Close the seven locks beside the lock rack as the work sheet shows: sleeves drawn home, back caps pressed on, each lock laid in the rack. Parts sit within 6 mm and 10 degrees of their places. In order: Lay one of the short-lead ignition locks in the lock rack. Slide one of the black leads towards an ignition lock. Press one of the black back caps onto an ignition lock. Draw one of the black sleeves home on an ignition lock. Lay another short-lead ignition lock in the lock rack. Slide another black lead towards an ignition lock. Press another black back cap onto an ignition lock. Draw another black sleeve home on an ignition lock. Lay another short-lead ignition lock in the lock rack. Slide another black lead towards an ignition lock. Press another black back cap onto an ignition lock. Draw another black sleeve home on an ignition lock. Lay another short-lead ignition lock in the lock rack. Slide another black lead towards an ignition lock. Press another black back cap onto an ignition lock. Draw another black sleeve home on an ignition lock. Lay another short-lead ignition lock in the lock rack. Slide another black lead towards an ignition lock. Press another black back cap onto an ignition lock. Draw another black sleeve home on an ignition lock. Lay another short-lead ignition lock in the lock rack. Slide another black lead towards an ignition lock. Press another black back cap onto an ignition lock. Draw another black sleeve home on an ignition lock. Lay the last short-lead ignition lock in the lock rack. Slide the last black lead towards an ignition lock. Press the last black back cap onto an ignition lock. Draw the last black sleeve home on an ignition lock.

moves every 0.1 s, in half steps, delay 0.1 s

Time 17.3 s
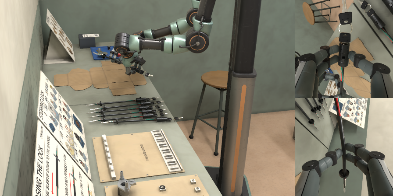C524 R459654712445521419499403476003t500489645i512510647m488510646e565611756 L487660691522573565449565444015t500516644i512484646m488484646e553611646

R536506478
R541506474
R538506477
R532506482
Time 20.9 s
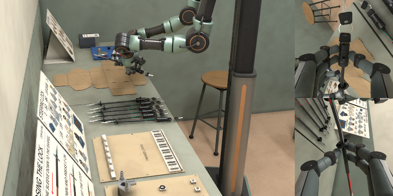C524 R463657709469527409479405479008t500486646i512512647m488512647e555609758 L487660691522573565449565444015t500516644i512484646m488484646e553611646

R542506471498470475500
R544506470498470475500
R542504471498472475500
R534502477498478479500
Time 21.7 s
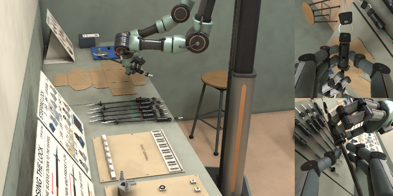C524 R477659700504529404461412472008t500486646i512512647m488512647e545605755 L487660691522573565449565444015t500516644i512484646m488484646e553611646

R516500491
R514502492
R512500493
hold
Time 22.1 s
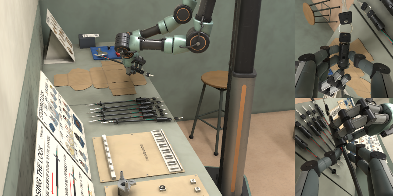C524 R479660699504529404461412472008t500487645i512512647m488512647e547606754 L487660691522573565449565444015t500516644i512484646m488484646e554611646

hold
R500494511t500495500i500504500m500504500
R495488528t500494500i500505500
R493482551501506506500t500494500i500504500
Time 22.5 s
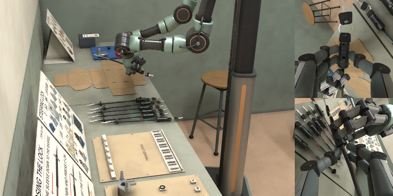C524 R479659700504529404461412472011t500485645i512514647m488514647e548607755 L487660691522573565449565444015t500516644i512484646m488484646e554611646

R494478563502512514500t500498500i500501500 L501500497
R492482553502518521500t500501500m500500499 L504500485497496499500
R484486533501522523500 L510504467495494498500
R478490520500524526500t500501500 L515510433490488498500
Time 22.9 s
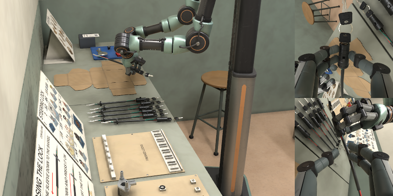C524 R476656711493530405468409474017t500482645i512516647m488516647e554609760 L487660690521574564450565442015t500516644i512484646m488484646e554611645

R477490517503524527500 L517516403485484500500
R476490515503524527500 L522520388482482499500
R477490517503524527500 L525518389482482499500
R476492519503526527500 L525518389482482499500
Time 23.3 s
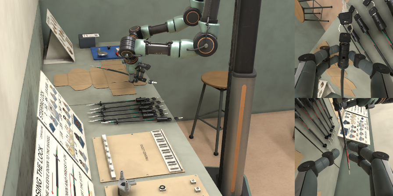C524 R470654714472528408481405476016t500483645i512516647m488516646e561611762 L490664670516580558458559431015t500516644i512484646m488484646e560611632

R476490521503526527500 L524516388482482499500
R479492518501522523500 L525516389484482498500
R482492514502518521500 L525514389484482498500
R487494510502514514500 L527514391482482499500
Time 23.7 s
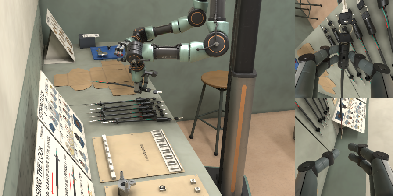C524 R465653718453523415494403477016t500483645i512516647m488516646e567611762 L495668647509586550468550419015t500516644i512484646m488484646e567607614

R492496508500510511500 L527512391482482499500
L529512390484482498500
L528510392484482498500
L529510390482482499500
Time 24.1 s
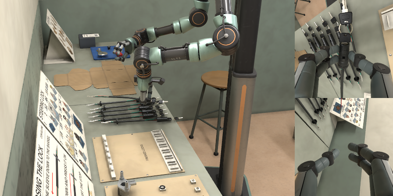C524 R463652719446520418499403476016t500483645i512516647m488516646e569612761 L500671624505591540480540411015t500516644i512484646m488484646e573598596

L528508392482484499500
L530508392484484498500
L533508390484482498500
L532506393482482499500
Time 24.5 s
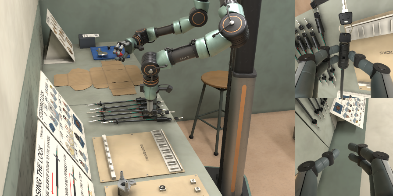C524 R463652719446520418499403476016t500483645i512516647m488516646e569612761 L505673601502596529491529405015t500516644i512484646m488484646e576585582

L532504393482484499500
L532504393484484498500
L536504391484484498500
L537504393482484499500
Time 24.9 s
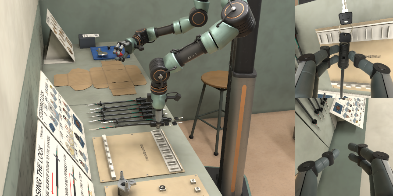C524 R463652719446520418499403476016t500483645i512516647m488516646e568612761 L512675578500598518504518402015t500516644i512484646m488484646e576572573

L537504393482484499500
L536506391484484498500
L535508398484484498500
L532518408485486500500
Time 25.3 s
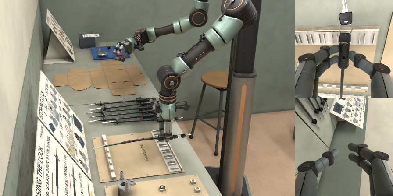C524 R463652719446520418499403476016t500483645i512516647m488516646e568612761 L518677555500600507515507401015t500516644i512484646m488484646e576565569

L529524425487488499500
L520528455
L509524481496496500500
L504514498
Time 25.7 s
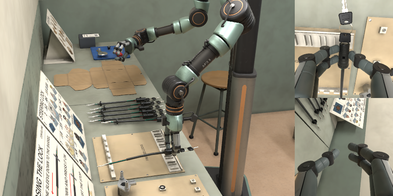C524 R463652719446521418499403476016t500483645i512516647m488516646e568612761 L523682542500600501522501402015t500516644i512484646m488484646e575570571

L503502501
hold
hold
hold
hold
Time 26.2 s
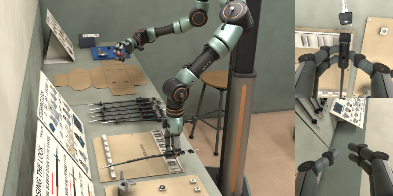C524 R463652719446521418499403476016t500483645i512516647m488516646e568612761 L523683542500600500522500403015t500516644i512484646m488484646e575573573

L502496504
hold
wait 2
L501506502
L501514502t500479491i500518493m500521490
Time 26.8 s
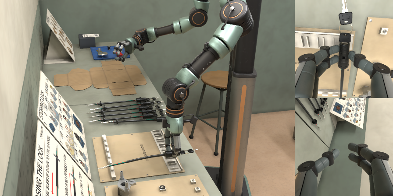C524 R463652719446520418499403476016t500483645i512516647m488516646e568612761 L523683542500600500522500403015t500516644i512484646m488484646e575572573

L501526502
L500530500
L501532502
L503528503
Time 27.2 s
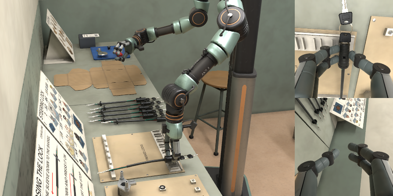C524 R463652719446521418499403476016t500483645i512516647m488516646e568612761 L523689542500600500522500403015t500517645i512485646m488485646e573578576

L505520502
L505512502t500483493i500513495m500515494
Lt500494498i500505498m500505498
Lt500501500i500499500m500499500
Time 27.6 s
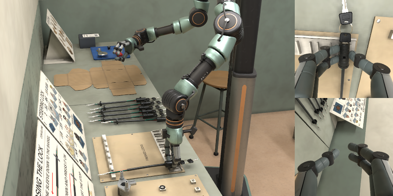C524 R463652719446521418499403476016t500483645i512516647m488516646e568612761 L523694542500600500522500403016t500517645i512485646m488485646e571583580

Lt500502500i500498500m500498500
Lt500502500i500497500m500498500
hold
Lm500499500
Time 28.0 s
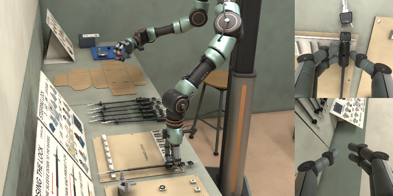C524 R463652719446521418499403476016t500483645i512516647m488516646e568612761 L523694542500600500522500403021t500520646i512482646m488482646e571583580

Lm500499500
Li500499500m500498500
Lt500501500
hold
L501494502i500499500
L501482502
L502468504
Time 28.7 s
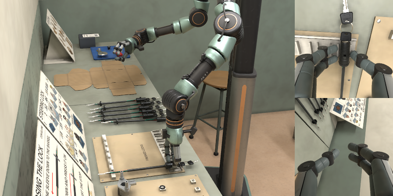C524 R463652719446520418499403476016t500483645i512516647m488516646e568612761 L523693542500600500522500403024t500521646i512480646m488480646e571583580

L501450523
L500440550t500501500i500499500m500499500
L498454581502502499500
L495478600502504499500
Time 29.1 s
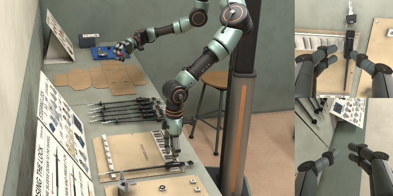C524 R463652719446520418499403476016t500483645i512516647m488516646e568612761 L523685546500600499522499403025t500522646i512480646m488480646e577573573

R501498502 L493494612
L494498609500502500500m500499500
L494498609500504500500
L494498607
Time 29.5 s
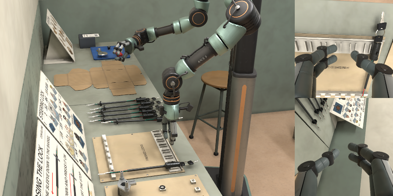C524 R463652719446520418499403476016t500483645i512516647m488516646e568612761 L522682567500600499520499402026t500522646i512479646m488479646e581571573

L494498609503504501500
L494498609
L495498611500504500500
L494498609500504500500
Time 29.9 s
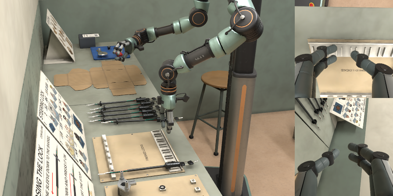C524 R463652719446521418499403476016t500483645i512516647m488516646e568612761 L520682589500600500518500402027t500522646i512479646m488478646e587581581

L494500609500504500500
L494500609500504500500
L494500609500504500500
L495500605
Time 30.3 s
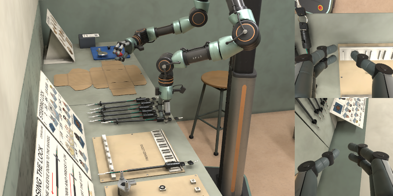C524 R463652719446521418499403476016t500483645i512516647m488516646e568612761 L519683611500600500515500401027t500522646i512479646m488478646e591595598

L496504597500502500500
L496510582500502500500
L499516553
L499518529500502500500
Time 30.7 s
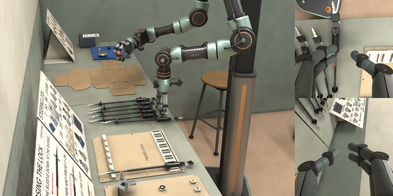C524 R463652720446520418499403476016t500483645i512516647m488516646e568612761 L517684630500600500513500401027t500522646i512479646m488478646e594604620

L501512508
hold
hold
hold
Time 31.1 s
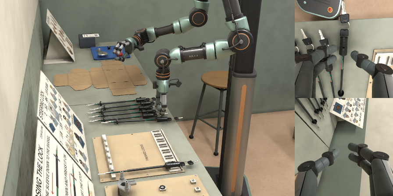C524 R463652719446520418499403476016t500483645i512516647m488516646e568612761 L517686634500600499512499401027t500522646i512479646m488478646e593606626

L503498501
hold
hold
L504500498
hold
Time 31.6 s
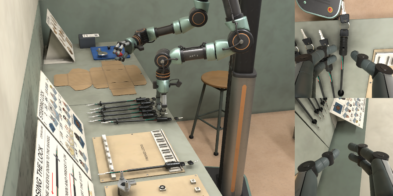C524 R463652720446520418499403476016t500483645i512516647m488516646e568612761 L517686634500600500512500401027t500522646i512479646m488478646e593606626

hold
L502498499
hold
L500502500
L501510502
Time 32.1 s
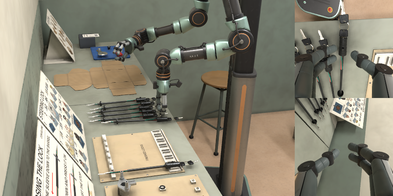C524 R463652719446520418499403476016t500483645i512516647m488516646e568612761 L517687634500600500512500401027t500522646i512479646m488478646e593606625

L503520501
L503530501
L502534499
L502534499
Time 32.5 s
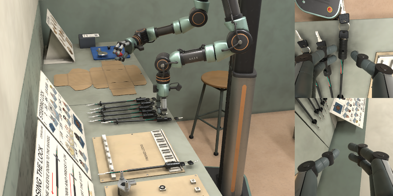C524 R463652719446520418499403476016t500483645i512516647m488516646e568612761 L517692634500600500512500401027t500522646i512479646m488478646e592606627

L503526497
L503516497
L501506497
L502502499
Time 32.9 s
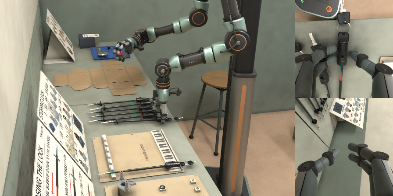C524 R463652719446520418499403476016t500483645i512516647m488516646e568612761 L517697633500600500512500401027t500522646i512479646m488478646e590607627

hold
Lt500496500i500503500m500504500
Lt500489500i500511500m500511500
Lt500494498i500504499m500504499
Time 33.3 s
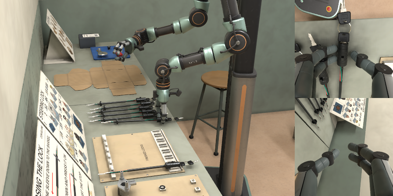C524 R463652719446520418499403476016t500483645i512516647m488516646e568612761 L517697633500600500512500401023t500520646i512480646m488480646e590607627

Lt500486494i500510496m500510496
Lt500478489i500516493m500516493
Lt500478489i500517493m500518493
Lt500478489i500518493
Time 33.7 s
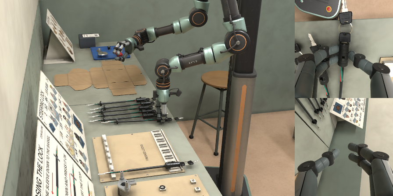C524 R463652719446520418499403476016t500483645i512516647m488516646e568612761 L517697633500600500512500401016t500516645i512483646m488483646e590607627

Lm500518493
hold
Lt500479490
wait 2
L502492499503500503500
L502484499508502508500
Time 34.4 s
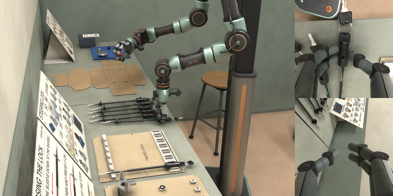C524 R463652719446520418499403476016t500483645i512516647m488516646e568612761 L517697633500600500512500401015t500516644i512483646m488483646e590607627

L504468498516502517500
L504452498521504524500
L501440506525506524500
L492440521527510521500
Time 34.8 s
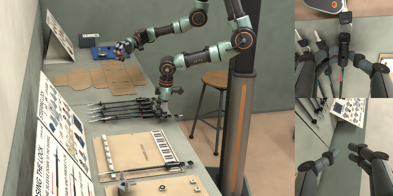C524 R463652720446520418499403476016t500483645i512516647m488516646e568612761 L517691633490599509510510401015t500516644i512483646m488483646e596603619

L477450547525516513500
L461458571525524507500
L450466587524528501500
L451470588523530497500
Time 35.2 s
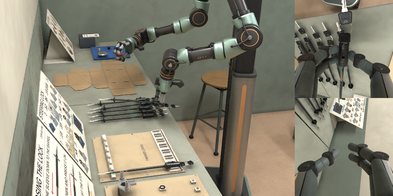C524 R463652719446520418499403476016t500483645i512516647m488516646e568612761 L513681642482594528498528404015t500516644i512483646m488483646e597600614

L451470588520530496500
L456470584520530496500
L457470583520532496500
L460468580520532496500
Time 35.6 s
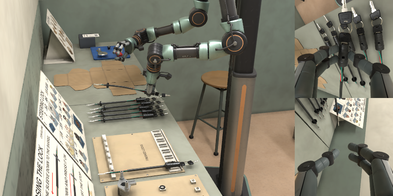C524 R463652720446520418499403476016t500483645i512516647m488516646e568612761 L502675660492589544479542412015t500516644i512483646m488483646e585608625

L459466578520532496500
L461464576520530496500
L462462573520530496500
L464462570520530496500
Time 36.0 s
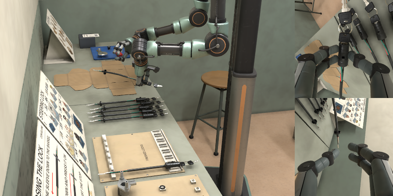C524 R463652720446520418499403476016t500483645i512516647m488516646e569612761 L494668677506582557462554425015t500516644i512483646m488483646e570612637

L471466558516526497500
L476472545514520498500
L486480528510514498500
L494488516506508499500
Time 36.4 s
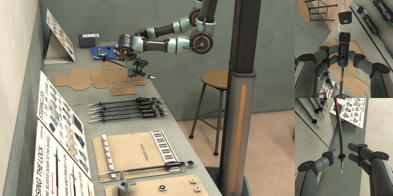C524 R463652720446520418499403476016t500483645i512516647m488516646e569612761 L488662689519575564451564440015t500516644i512483646m488483646e556611645

L497494508
L501496502
L502498499500500500500
hold
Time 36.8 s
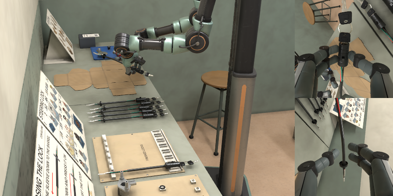C524 R463652720446520418499403476016t500483645i512516647m488516646e569612761 L487660691522573565449565444015t500516644i512483646m488483646e553611646

hold
hold
hold
R497500493500502500500
R493502483
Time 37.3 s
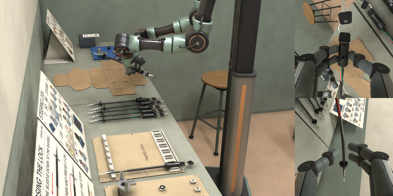C524 R463652720446520418499403476016t500483645i512516647m488516646e569612761 L487660691522573565449566444015t500516644i512483646m488483646e553611646

R487506475500502500500
R483506470500502500500
R485504474
R490502482
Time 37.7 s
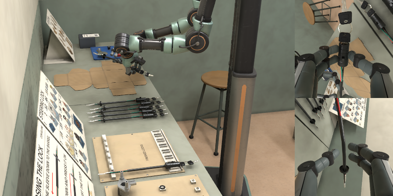C524 R460654714445520419499403477016t500483645i512516647m488516646e566611758 L487660691522573565449565444015t500516644i512483646m488483646e553611646

R497502493
hold
hold
Rt500504500i500496500m500496500
Ri500495500m500495500
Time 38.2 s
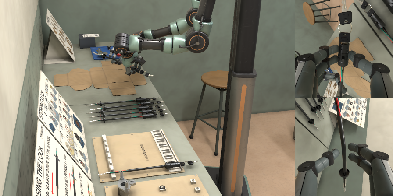C524 R459654713445520419499403476016t500483645i512516647m488516646e564611756 L487660691522573565449565444015t500516644i512483646m488483646e553611646

Rt500505500i500495500
Rt500505500i500495500m500495500
Rt500505500i500495500m500495500
Rt500499500i500499500m500495500
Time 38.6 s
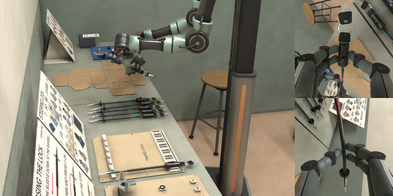C524 R459654713445520419499403476006t500488645i512511647m488512647e564611756 L487660691522573565449566444015t500516644i512483646m488483646e553611646

Rt500503498i500497498m500498498
Rt500508496i500494497m500496497
Rt500511495i500492497m500495497
R509500496i500493497
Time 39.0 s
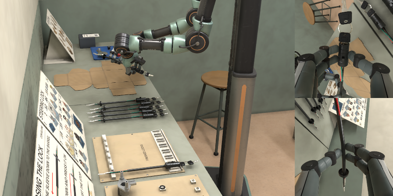C524 R459654713445520419499403476004t500488645i512510647m488510646e564611756 L487660691522573565449566444015t500516644i512483646m488483646e553611646

R518502490m500494498
R530504483
R536506478
R540506476
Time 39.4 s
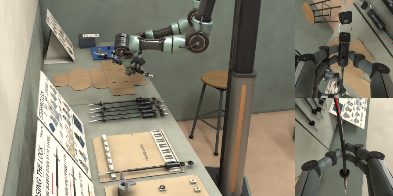C524 R461655711445521419499403476003t500489645i512509646m488510646e567611755 L487660691522573565449566444015t500516644i512484646m488483646e553611646

R538506477
R529506481
R519504488500500500500t500507497i500495498m500495498
Rt500502499i500498499m500498499
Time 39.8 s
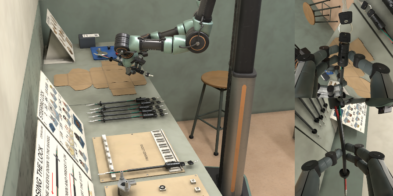C524 R468656707445520419499403476003t500489645i512509646m488510646e573611751 L487660691522573565449566444015t500516644i512484646m488483646e553611646

R506498499t500499500i500501500m500501500
Rt500498500i500502500m500502500
Rt500498500i500503500m500503500
Rt500498500i500502500
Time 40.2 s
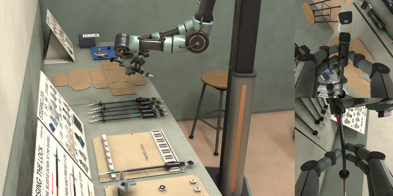C524 R469657706445521419498403476007t500487645i512511647m488511646e574611751 L487660691522573565449565444015t500516644i512484646m488483646e553611646

Rt500499500i500502500
Rt500499500
Rt500499500i500501500
Ri500501500m500501500
hold
Lt500480491i500518492m500519492
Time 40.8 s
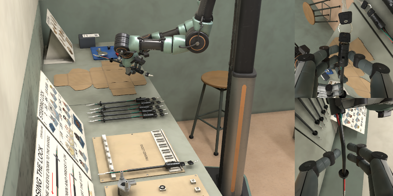C524 R469657706445521419498403476012t500485645i512514647m488514646e574611751 L487660691522573565449566444015t500516644i512483646m488483646e553611646

hold
R503498503
R511494515
R517492530
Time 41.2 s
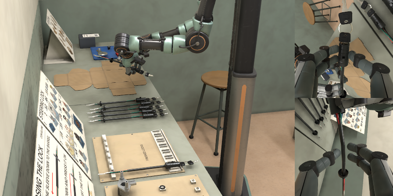C524 R469657707445521419498403476012t500485645i512514647m488514646e574611751 L487660691522573565449566444015t500516645i512484646m488484646e553611646

R496488547498500496500
R467488555496500495500
R438488559495500493500
R431494551495500493500t500502500i500498500m500498500
